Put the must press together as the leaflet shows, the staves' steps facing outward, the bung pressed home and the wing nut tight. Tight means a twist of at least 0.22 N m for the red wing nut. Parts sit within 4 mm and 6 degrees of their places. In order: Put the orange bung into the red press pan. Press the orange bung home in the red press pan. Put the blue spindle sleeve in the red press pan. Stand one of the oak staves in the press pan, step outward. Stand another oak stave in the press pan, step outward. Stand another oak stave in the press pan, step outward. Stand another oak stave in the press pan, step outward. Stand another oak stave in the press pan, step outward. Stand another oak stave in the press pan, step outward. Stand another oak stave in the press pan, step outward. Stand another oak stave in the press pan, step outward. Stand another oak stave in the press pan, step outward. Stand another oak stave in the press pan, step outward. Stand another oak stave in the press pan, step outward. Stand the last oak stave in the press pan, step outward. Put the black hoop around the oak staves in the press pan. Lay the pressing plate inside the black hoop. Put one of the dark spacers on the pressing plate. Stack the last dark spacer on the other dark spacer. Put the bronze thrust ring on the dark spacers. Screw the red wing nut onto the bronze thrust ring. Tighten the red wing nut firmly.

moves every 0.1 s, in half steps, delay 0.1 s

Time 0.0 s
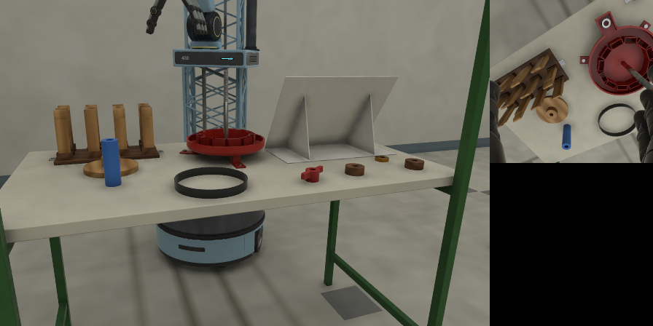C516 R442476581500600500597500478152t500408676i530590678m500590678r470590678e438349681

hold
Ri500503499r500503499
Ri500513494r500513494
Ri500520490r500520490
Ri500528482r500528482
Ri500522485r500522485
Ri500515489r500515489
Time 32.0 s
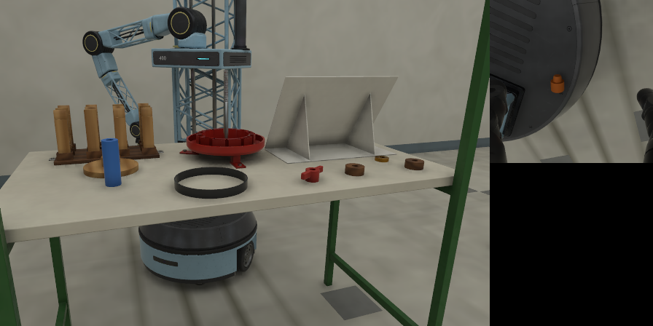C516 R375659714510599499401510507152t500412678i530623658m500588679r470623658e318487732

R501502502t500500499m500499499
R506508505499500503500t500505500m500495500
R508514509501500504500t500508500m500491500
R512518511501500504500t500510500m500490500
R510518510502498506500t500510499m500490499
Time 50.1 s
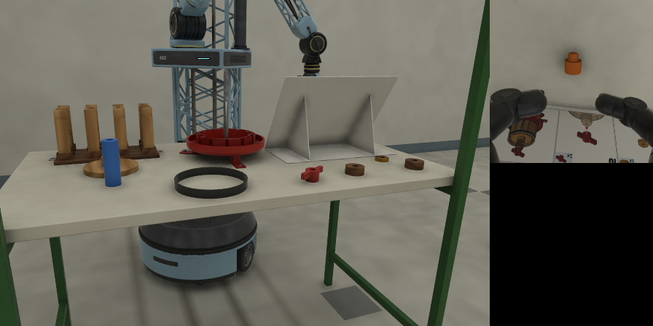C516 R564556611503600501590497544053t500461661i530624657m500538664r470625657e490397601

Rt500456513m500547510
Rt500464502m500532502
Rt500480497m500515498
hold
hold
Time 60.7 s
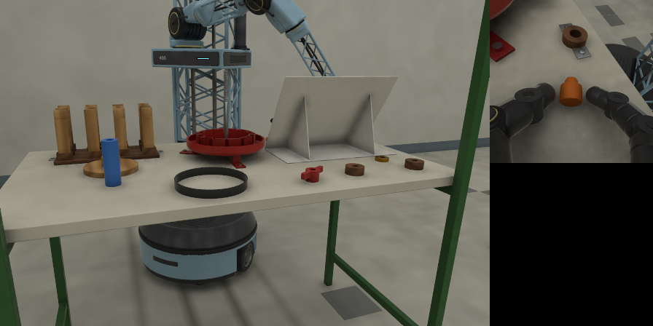C516 R529574604416553512507490599033t500470675i530624657m500526677r470625657e515447596

R499506503t500512497i500493506m500484495r500493506
Ri500492506m500486496r500492506
Rt500510498i500492506m500489497r500492506
Rt500510498i500492506r500492506
Ri500492505m500489496r500492505
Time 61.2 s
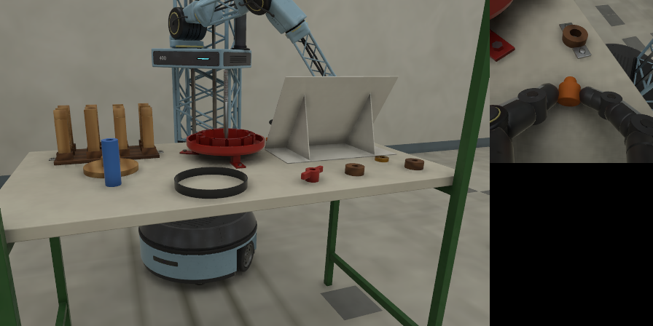C516 R529574605416554511507490599020t500474675i530616664m500518676r470616664e515447596

Rt500511497i500492505m500488496r500492505
R498500501i500492505m500487496r500492505
R497496499i500492505r500492505
R497484499i500492504m500486495r500492505
R497470499i500492504r500492505
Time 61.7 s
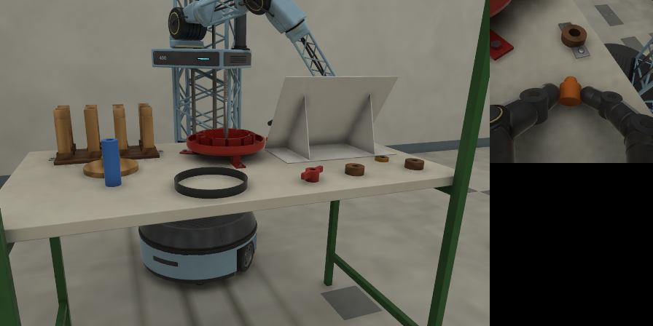C516 R530574605417554512507489599020t500476675i530604671m500519677r470609668e514446596

R498456501t500509497i500493504m500487495r500492505
R500448500t500505499i500495503m500492498r500491504
R500444500t500503500i500498501m500495499r500494503
R500446500i500500499
R501462502t500504499i500502499m500494498
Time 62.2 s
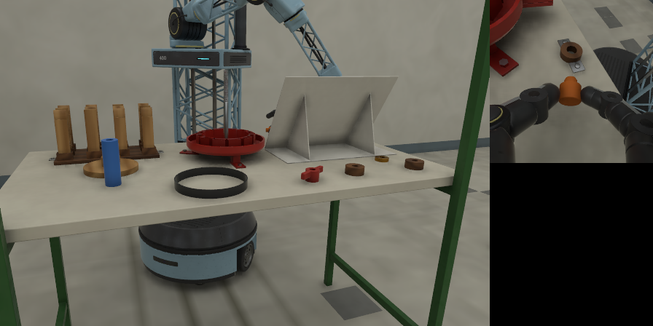C516 R529563605417554512507489599021t500475675i530595676m500520677r470596675e512437596

R500482500t500505499m500493498r500501500
hold
hold
hold
R478496496500502486500i500501499r500501499
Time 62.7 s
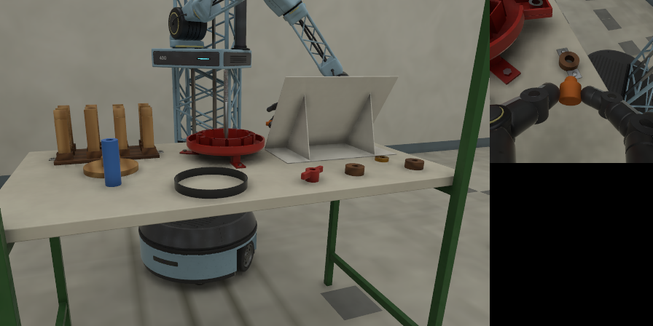C516 R529558605417554512507489599021t500475676i530597675m500520677r470597675e511434596

R457490490500504468500t500504499i500502499m500494498r500502499
R435484483497506453500i500503498m500493498r500503498
R429484485497506449500t500505498i500502499m500492497r500501499
R431486484496506447500t500506498i500499501m500491497r500499500
R432486486496508447500i500497502m500490497r500497501
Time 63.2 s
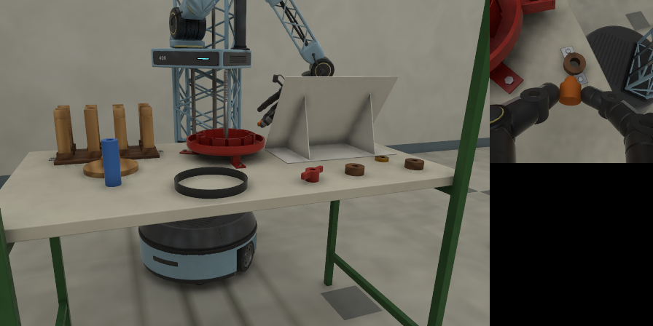C516 R519557602434574513507489599021t500475676i530599674m500520677r470599674e492416591

R432486486494508448500t500507498i500496502m500489496r500497502
R429486485492508450500m500488496
R428488483491510448500r500498501
R427488485491510448500m500489496
R427490485488510447500i500499500e363434533
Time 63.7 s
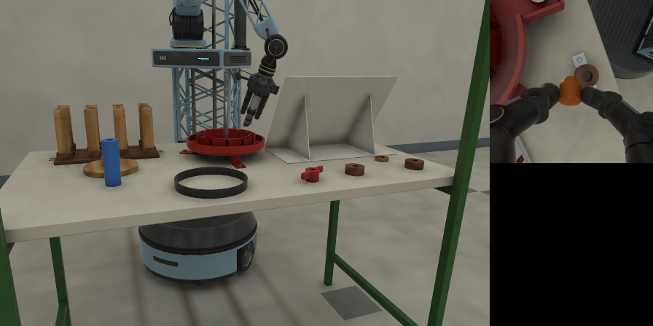C516 R503555598472595510508492599020t500476676i530595676m500519677r470596676e457393591

R429490485487512449500
R439492488490510456500
R457494493491506470500
R474498494494504480500t500506498m500491497r500499500
R479498495496504483500t500505498m500492497
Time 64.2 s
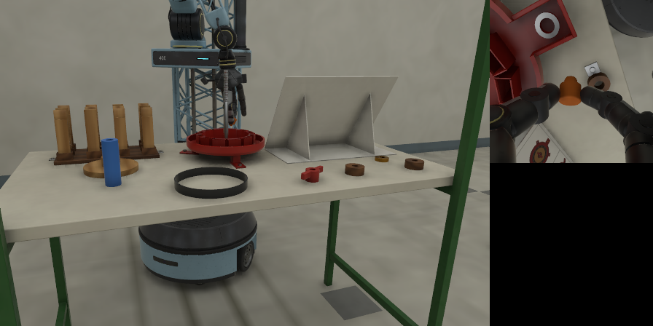C516 R488553595510599502514497599020t500476676i530594676m500519677r470595676e433379600

R475500502499504484500t500503499i500504499m500496498r500503499e535474527
R472500502497504485500i500508497r500508497e570470535
R478496493493504486500i500508496m500495498r500509496e566474530
R478496489492506484500t500504499m500493498r500505497e532488515
R461496488490508475500i500500499r500500499
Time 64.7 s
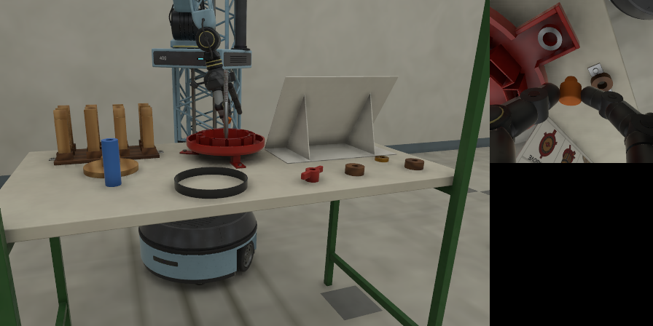C516 R483553594524597498517498599021t500475676i530601674m500520677r470601674e442373607

R447498490487510463500
R439502488484512458500t500505499i500497502m500492498r500498501
R450518490486510466500t500506498i500497502m500491497r500497502
R471530496491506480500t500507498i500496503m500490496r500496503
R492524498i500496502r500495503
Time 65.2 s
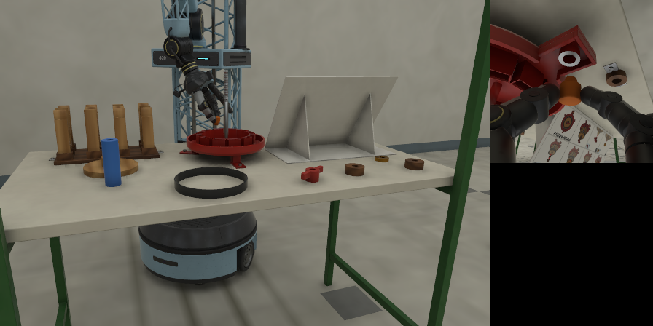C516 R472553591549586485525502597021t500475676i530600674m500519677r470600673e433378601

R496510501t500504499m500494498
R498500501500502500500t500503499i500502499m500496499r500502499
Ri500506497r500507496
Ri500508496r500508495
Ri500507496r500507496
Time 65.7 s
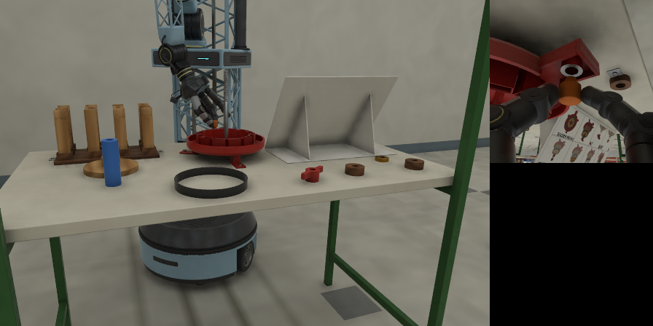C516 R470556591552584483527503596021t500475676i530599675m500520677r470598675e431383597

hold
Ri500503498r500503498
hold
hold
R497506502
R494514502
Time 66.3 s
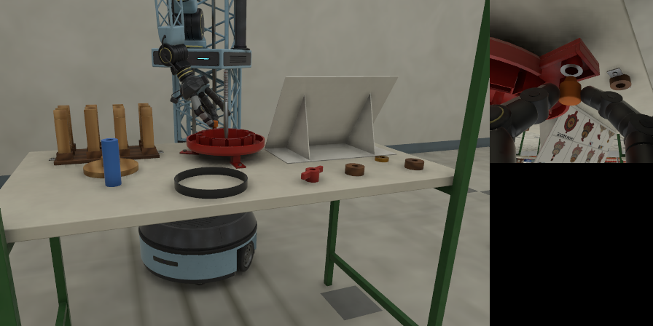C516 R470556591552584483527503596021t500475676i530606670m500520677r470606670e431383597

R494518502
R497518499
R498516501
R500516500i500501500m500495498r500501500
Rt500504499i500499501m500493498r500499501
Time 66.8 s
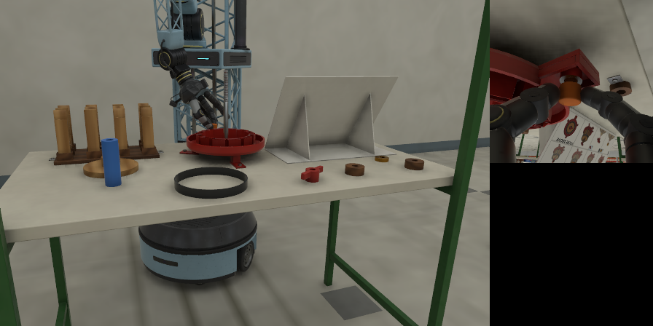C516 R470560591552584483527503596021t500476676i530606670m500520677r470606670e431387594

R500506500t500505499i500496502m500492498r500496503
Ri500494503m500492497r500493504
Rt500506498i500493503m500491497r500492504
Rt500507498i500493503m500489496r500493504
Rt500503499i500498501m500495498r500499501
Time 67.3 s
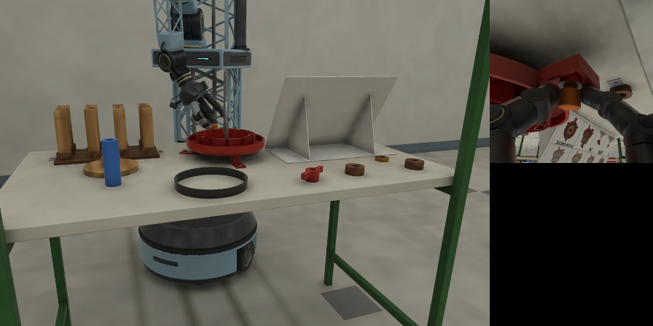C516 R470561591552584483527503596019t500476676i530601673m500519677r470601673e431388592

Rt500499500i500504498m500500501r500504498
R500500500502498499500i500505498m500501500r500505497
Rt500499500m500501500
R500500500500500500500t500499500m500501500
Rt500498500m500501500
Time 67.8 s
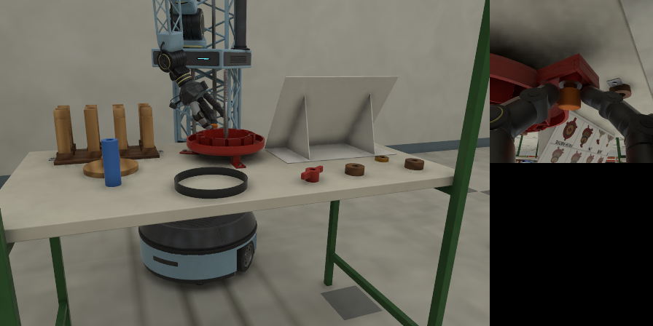C516 R470561591552584484526502597022t500475676i530603672m500521677r470602672e430388592

Rt500495500m500504500
Rt500495500
Rt500497500i500506496m500504500r500506497
Ri500509495r500509495
Ri500508495m500502500
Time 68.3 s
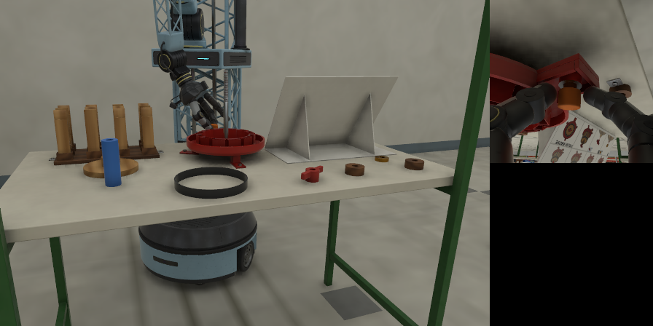C516 R470561591552584484526503596029t500471676i530604672m500524677r470604672e431388592

Rm500502501
R498498501m500503501
hold
R500496500t500499500
R500496500
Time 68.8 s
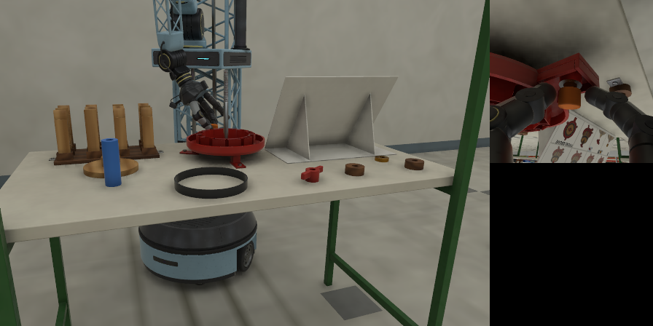C516 R470561591552584484526503596032t500471676i530612667m500526677r470612667e431388593

R502486499503500508500i500502498r500503498
R503470501507500524500i500507495r500508494
R507464500510498532500i500510493r500510492
R509472499510498532500r500509493
R505482497511498527500i500506495r500506495
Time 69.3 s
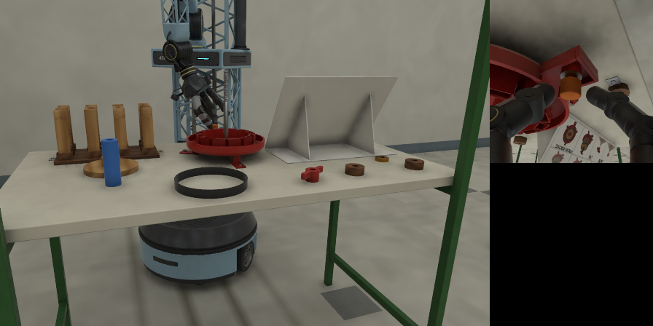C516 R470556591541590487526502597034t500470676i530618662m500527678r470618663e437378601

R505486497511500524500i500503497
R506486498509500523500r500501499
R507486496509500523500r500503498
R508486494511506527500i500501499e438500498
R506484491516516530500r500502498e443508491
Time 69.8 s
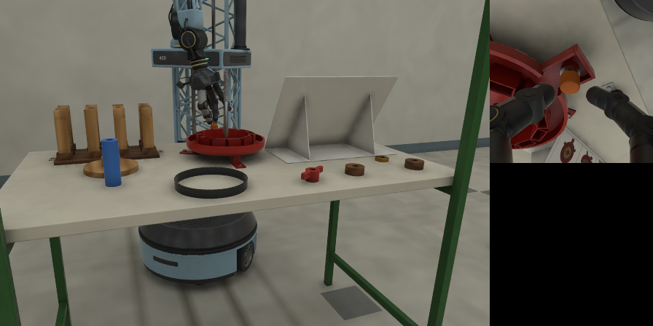C516 R471552591521598495525500597034t500470676i530624657m500527678r470623659e438372608

R508484494519526531500
R510490500516542520500
R506496501507558510500
R498500501501568502500
R501500502500570500500
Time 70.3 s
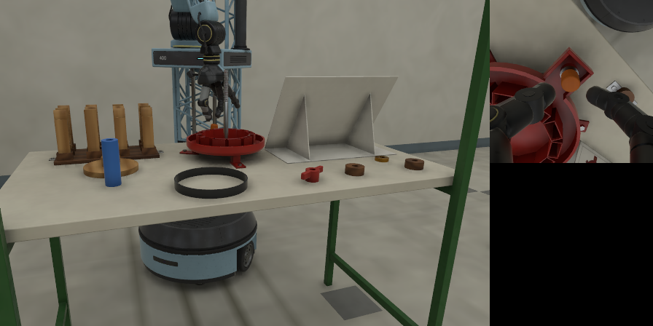C516 R472550590502600504552496585034t500470676i530624657m500527678r470625657e434372607

R498500501500568500500
R500500500500564500500
R500498500500554500500
R498500501500540500500
R498500501500520500500
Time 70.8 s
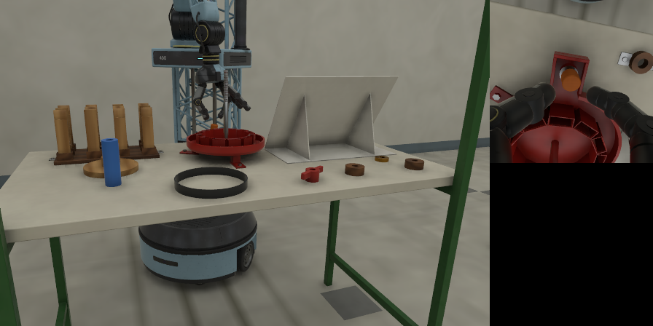C516 R472549590504600502590496543034t500470676i530624657m500527678r470625657e442370610

hold
hold
hold
R500510500500500500500t500503500m500497500
R500518500t500504499i500499501m500494498r500498501
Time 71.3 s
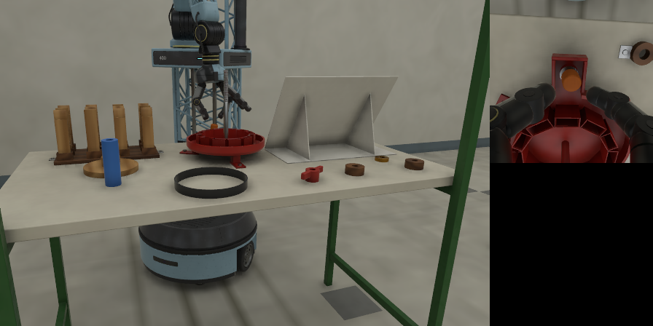C516 R472550590504600501594496535034t500470676i530624657m500527678r470625657e443370610

R504524502t500501500i500501500m500499500r500499500
R508520502t500503500m500498500r500501500
Rt500504500m500498501
R503500501m500497501
R500496500t500504500m500496500
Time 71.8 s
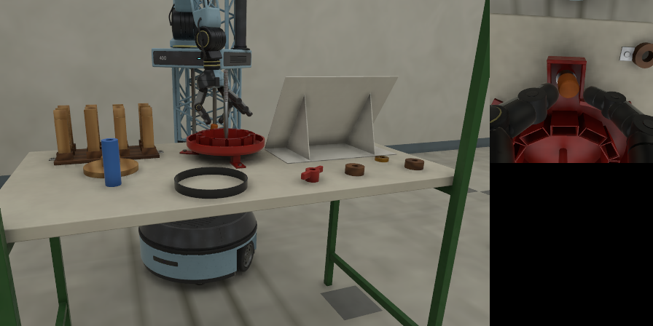C516 R473554590504600501594496535025t500474675i530624658m500523678r470625656e447373607

R500500500t500504500i500501499m500496500
R500504500m500495500
R500506500t500504500m500495500
R498508501t500504500m500495500
R500512500m500495500
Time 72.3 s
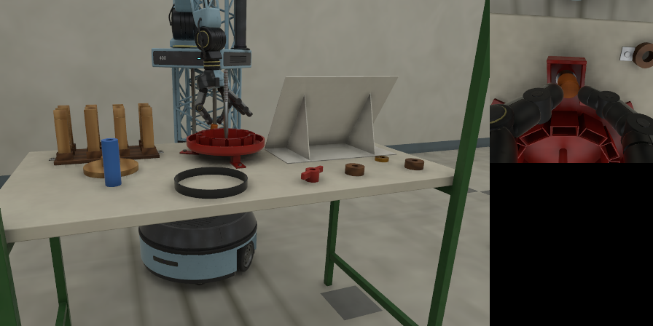C516 R473554590504600501594496535014t500479675i530623659m500517678r470625657e448373607

R500514500t500504500m500495500
R501518502t500498501m500495500
R501522502
R500524500m500494500
R500524500
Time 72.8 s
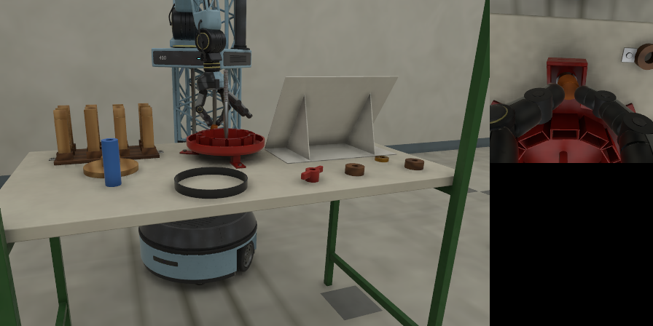C516 R473556590504600501594496535010t500480675i530623659m500513678r470625657e449374606

Rm500495500
hold
Rt500501500
hold
R501514497t500503500i500502498m500510501
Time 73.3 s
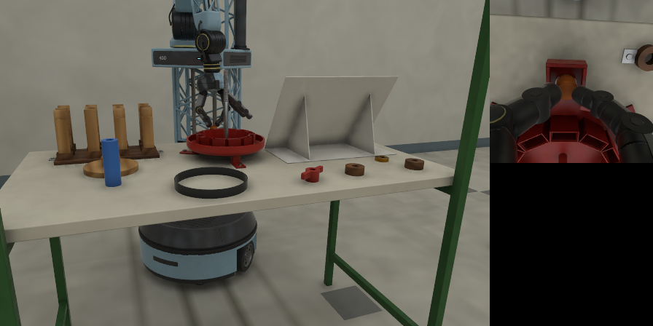C516 R473557590504600501594496535010t500477676i530623659m500510677r470625657e450375606

R501506497m500511501
R501498497m500514501
R503492498500500500500t500498500i500503497m500512501
R503492501t500499499m500503500
R503494501t500494499m500503500
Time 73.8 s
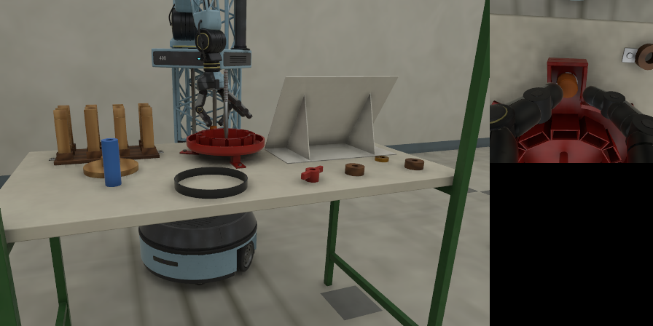C516 R473556590504600501594496535023t500478676i530622659m500524678r470625657e449374606

Rt500491500m500504500
R499500498
hold
hold
R498506501
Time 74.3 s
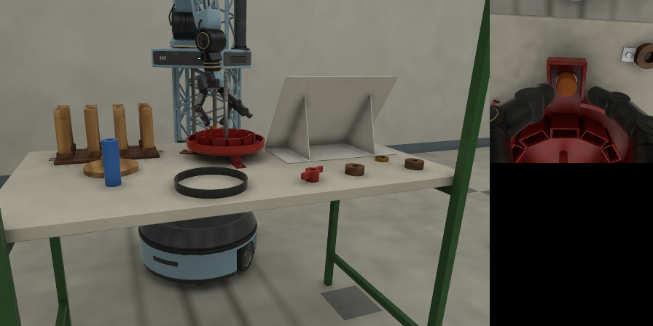C516 R473555590504600501594496535035t500470676i530622659m500528678r470625657e449374606

R496516501
R496524501t500501500i500502498m500499500
R497524499t500505499i500501499m500492498r500498502
R500516500t500502500i500503497m500498500r500500501
Rt500504499i500503497m500495499
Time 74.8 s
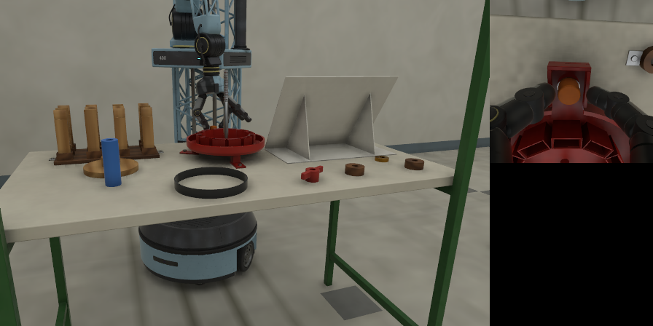C516 R472560590504600502594496535031t500471676i530621660m500525677r470624657e451377604

R500502500t500510497i500500499m500487496r500495504
Rt500501500i500505496m500501500r500499500
Rt500498500i500504496m500501501r500502498
Rt500502500m500498500r500505495
Rt500510497i500500499m500485495r500502498
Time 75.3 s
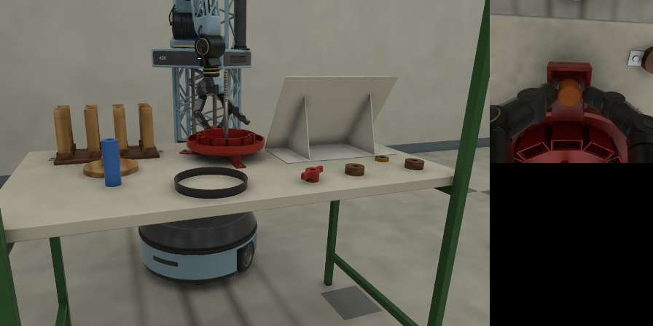C516 R472560590504600501594496535027t500472675i530621660m500523677r470620662e452378603

Rt500517494i500497503m500475490r500497502
Rt500518494i500494505m500476490r500495504
Rt500518494i500494504m500476490r500495504
Ri500493505r500496503
hold
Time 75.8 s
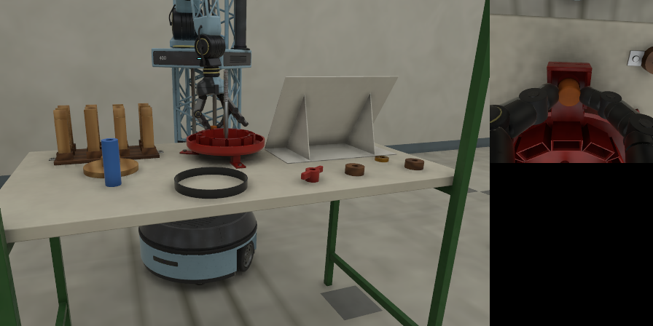C516 R472560590504600501594496535019t500475675i530612667m500518676r470611668e452378603

R500498500i500493504r500498502
hold
R500496500
Ri500494503r500497502
R500494500i500494503r500496503
hold
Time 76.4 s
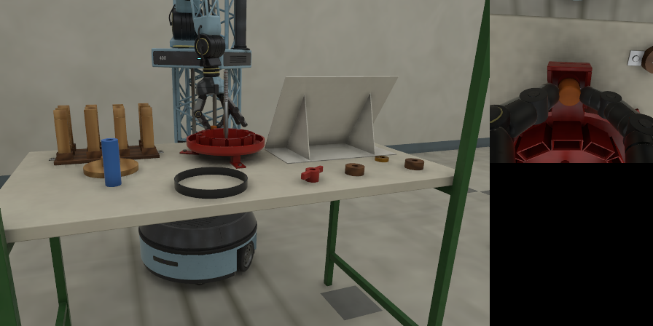C516 R472560590504600501594496535020t500475675i530604672m500518677r470608670e452378603

Ri500495502m500475489r500499500
Ri500495502r500502498
hold
R501496502t500513495m500481492r500505497
R501500502t500505499i500501500m500493498r500503498
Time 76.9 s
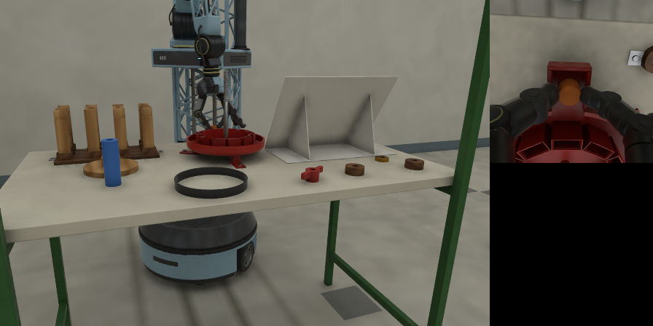C516 R472560590504600501594496535020t500475675i530596676m500518677r470602674e452378603

R500502500t500499500i500502499m500501500r500502499
hold
R500500500t500499500m500501500r500499501
hold
R498498501t500497500i500504498m500504500r500502499
R498496501t500494500i500512494m500509500r500509494
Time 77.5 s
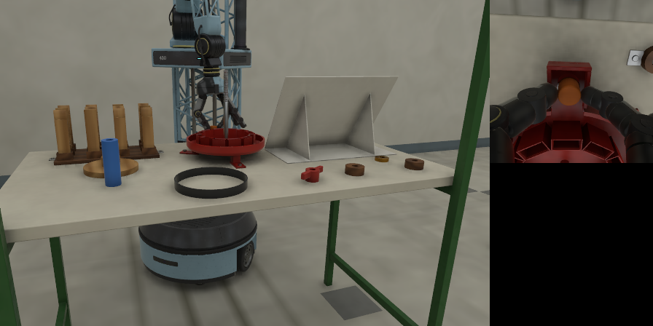C516 R473560590504600501594496535024t500473676i530597675m500520677r470603673e452378603

R500492500t500493500i500519489r500514490
R500484500t500496500i500519488m500506501r500509493
R500472500t500499500i500515489r500512490
R498452497t500497500i500509492m500505501r500510492
R490436490t500494500i500506495m500507500r500510492
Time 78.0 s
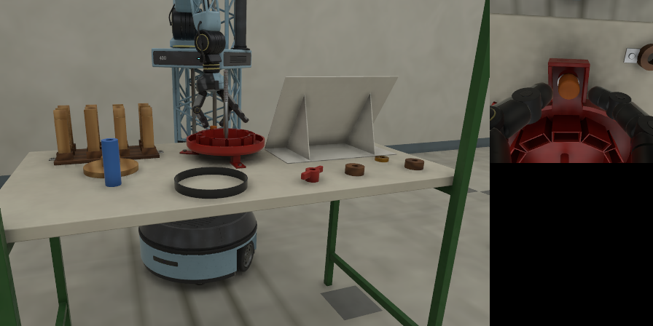C516 R472556590504600501594496535039t500467676i530620661m500530678r470613666e450375605

R469426465t500490500m500510500r500508493e423454547
R447426439t500492500m500508500r500505495e426460548
R433428420e434466542
R429432410e435478532
R429436403
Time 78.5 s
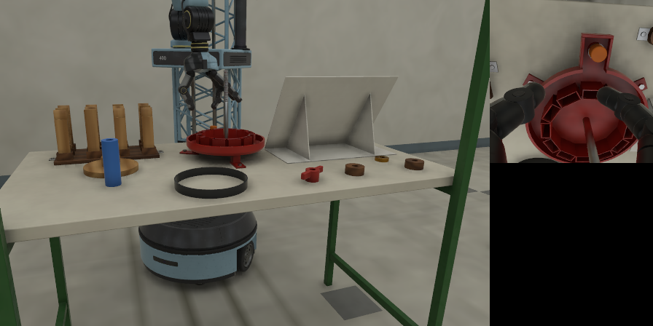C516 R462538577504600501594496535058t500458676i530625657m500540678r470624658e434365617

R429442399
R430448393
R430456390
R432464386
R436472384
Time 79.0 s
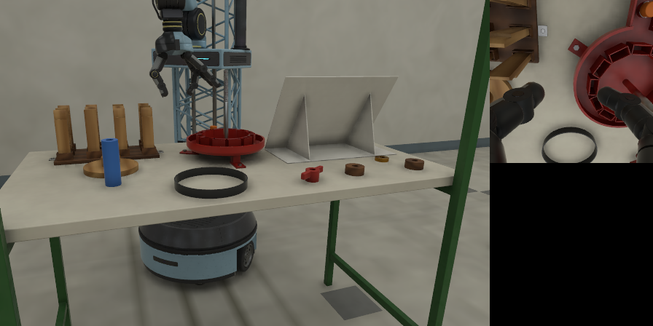C516 R445524551504600502594496535059t500458676i530625657m500540678r470624657e418364619

R438482380498500501500
R441490378
R444500376
R449508375
R453520375
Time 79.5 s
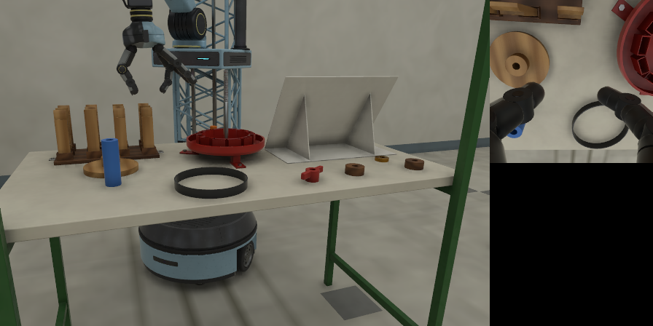C516 R430521521504600502594496535059t500458676i530625657m500540678r470624657e409376608

R456528375
R461538374e500592425
R464544377e504600425
R472550381497500502500e505610426
R475554389e514612432
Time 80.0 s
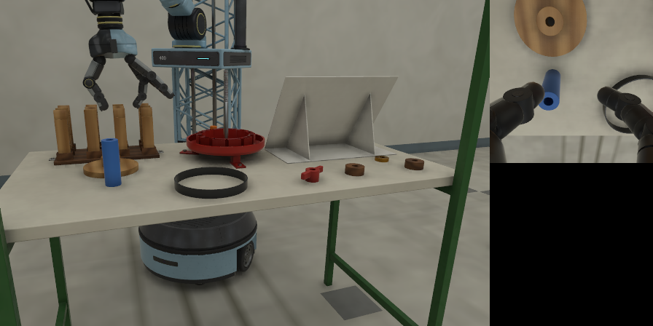C516 R420529490504600503594495535059t500458676i530625657m500540678r470624657e405398589

R481552416e519594446
R492546445
R498528475
R502512492
hold
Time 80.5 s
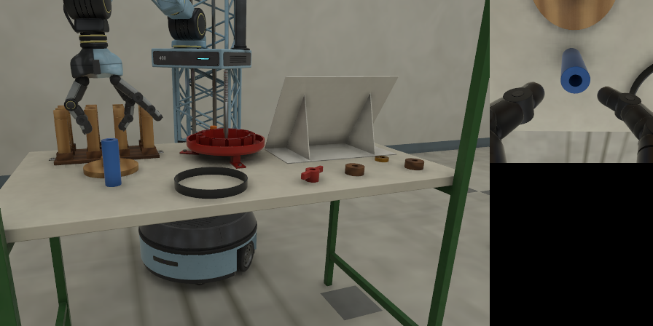C516 R417539474503600502594496535059t500458676i530625657m500540678r470624657e408420577

hold
R497500499
R499512503
R506534508
R510554510t500503500m500497500
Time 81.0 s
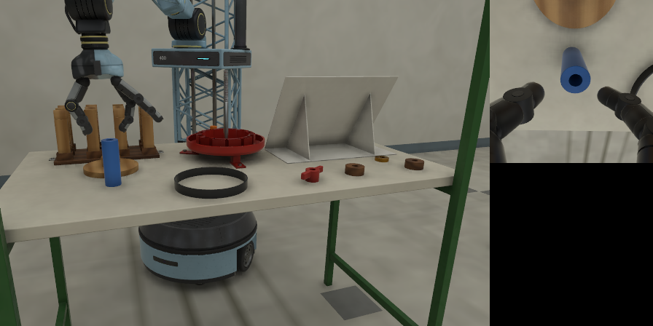C516 R417540474503600501594497535059t500458676i530625657m500540678r470624657e408420577

R507556507t500505500m500495500
R502542503t500508500m500492500
R501520502t500510500m500490500
Rt500504500m500499500
Rt500504499i500499501m500494498r500499502
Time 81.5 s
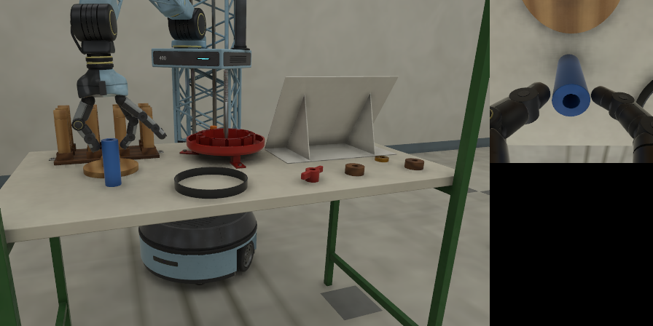C516 R418551475503600501594497535042t500465676i530625657m500531678r470624657e408425575

Rt500501500i500500499m500499500r500501500
Rt500504500m500495500
Rt500504500i500501499
Rt500501500m500499500
Rt500504499i500502498m500493498r500499501
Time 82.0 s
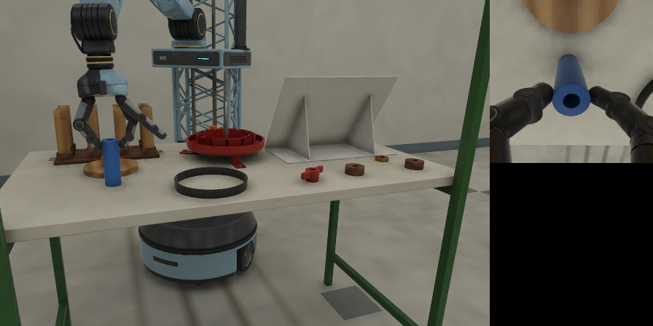C516 R418550475503600501594497535037t500469676i530621660m500529678r470624658e408424575

Rt500508498i500498502m500486496r500496504
Rt500511497i500493505m500483495r500492507
Ri500492506r500491507
R500498500t500513497i500492506m500483495r500492506
R500494500i500492505r500492506
R501478502i500492505r500492505
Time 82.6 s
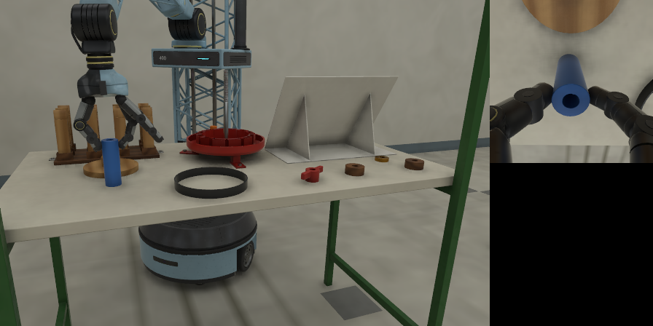C516 R418550475503600501594497535034t500469676i530613666m500527678r470614666e408424575

R502452503i500493504r500493505
R515428519i500492504m500482494r500496502
R538414545i500493504r500496502
R560412570i500493503r500499500
R572416581i500494503r500496502
